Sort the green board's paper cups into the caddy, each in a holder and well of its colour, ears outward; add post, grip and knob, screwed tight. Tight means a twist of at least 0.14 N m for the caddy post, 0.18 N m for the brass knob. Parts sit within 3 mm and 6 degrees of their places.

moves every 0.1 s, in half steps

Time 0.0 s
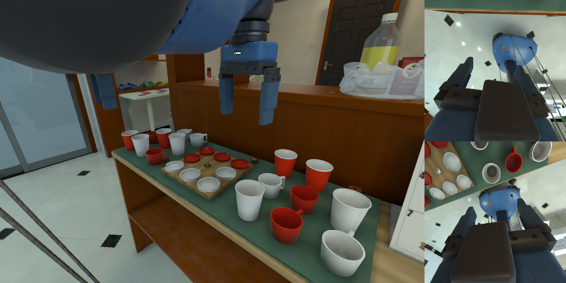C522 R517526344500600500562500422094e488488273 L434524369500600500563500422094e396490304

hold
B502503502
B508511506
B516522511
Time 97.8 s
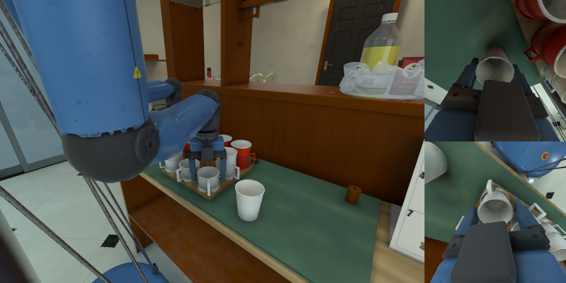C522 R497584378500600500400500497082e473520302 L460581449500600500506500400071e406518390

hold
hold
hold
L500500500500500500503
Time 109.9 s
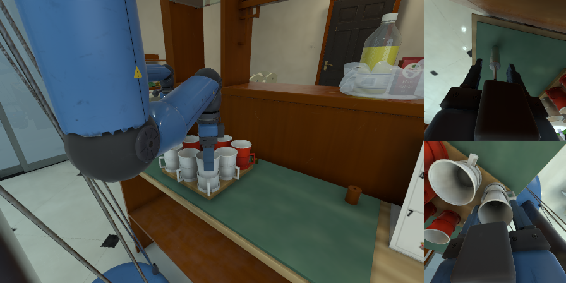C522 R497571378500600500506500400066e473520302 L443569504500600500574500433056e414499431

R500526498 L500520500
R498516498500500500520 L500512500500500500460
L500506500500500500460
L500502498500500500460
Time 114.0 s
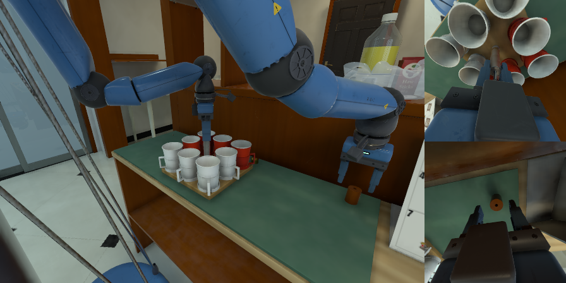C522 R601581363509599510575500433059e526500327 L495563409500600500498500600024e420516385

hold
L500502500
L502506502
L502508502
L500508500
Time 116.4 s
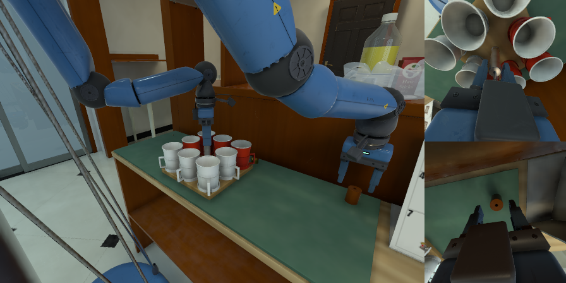C522 R601581363509599510575500433059e526500327 L495567409500600500498500600033e420516385

L498500500500496500500
L498500500500496500500
L496500500500496500489
L496500500500494500500
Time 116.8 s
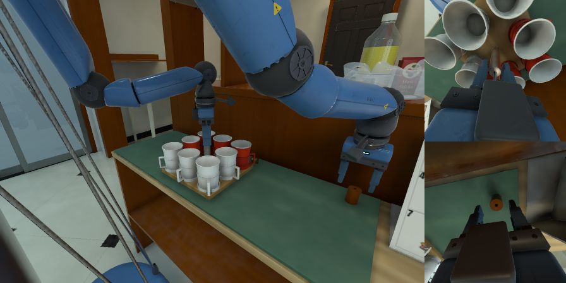C522 R601581363509599510574500433059e526500327 L495567409500600500496500600033e419516385

L498500500500494500500
L500498500500530500500
L500500500500580500496
L500500500500610500500
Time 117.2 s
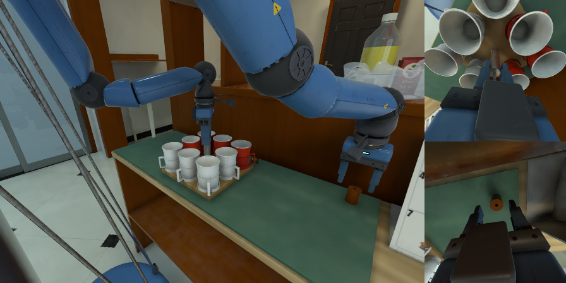C522 R601581363509599510575500433059e526500327 L495567409500600500511500599024e419516385

L500500498500616500500
L500500498500618500500
L500500498500618500500
L500500498500618500500
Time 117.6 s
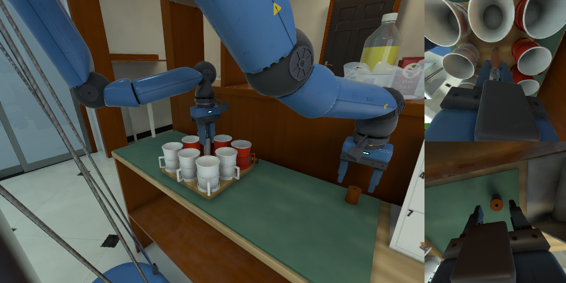C522 R601581364509599509575500433059e526500327 L495567409500600500589500545024e419516385

L498500496500618500500
L498500496500616500500
L498500496500618500500
L496500496500618500500
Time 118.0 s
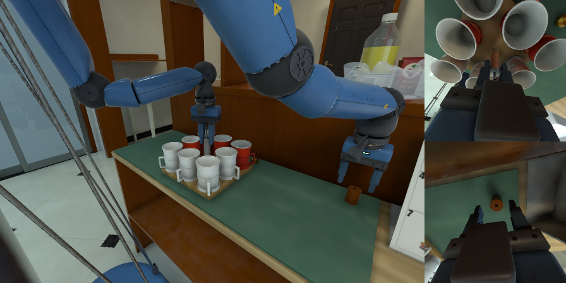C522 R601581363509599509574500433059e526500327 L495567409500600500591500458024e419516385

L496500496500618500500
L496500498500618502500
L496500498500618502500
L494500498500616502500
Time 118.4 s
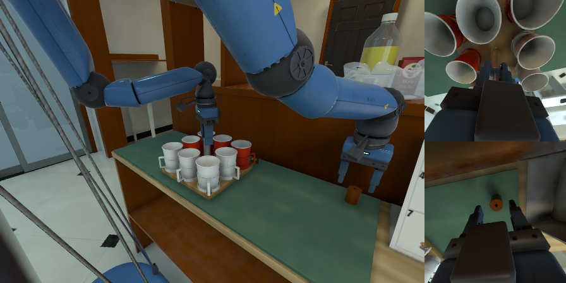C522 R601581363509599510574500433059e526500327 L496567409500600500524500403024e419516385

L494500498500616500500
L494500500500618500500
L494500500502618502500
L496500500502616502500
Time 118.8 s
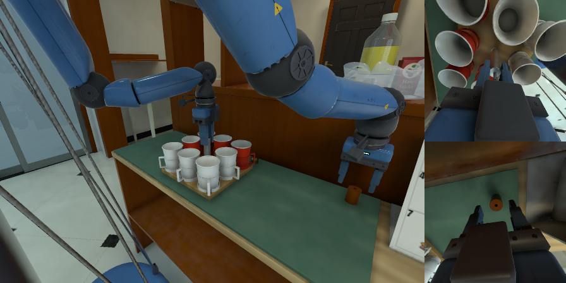C522 R601581363508599510574500433059e526500327 L496567409501600499449500414024e419516385

L496500500500616500500
L496500502500618500500
L496500502502618500500
L496500502502618500500
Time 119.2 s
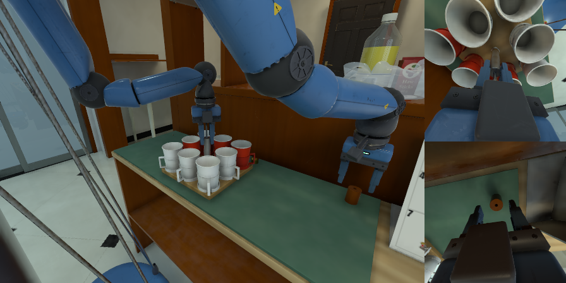C522 R601581363509599510574500433059e526500327 L495567409500600499401500486024e419516385

L498500502502616500500
L498500502500616500500
L498500502500616500515
L498500502500584500509
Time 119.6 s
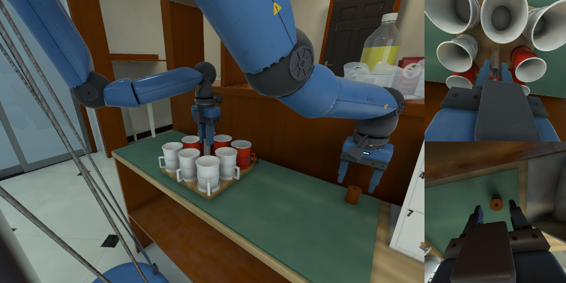C522 R601581363509599510575500433059e526500327 L495567409500600500426500567024e419516385

L500500500500540500500
L500500500500512500500
hold
hold
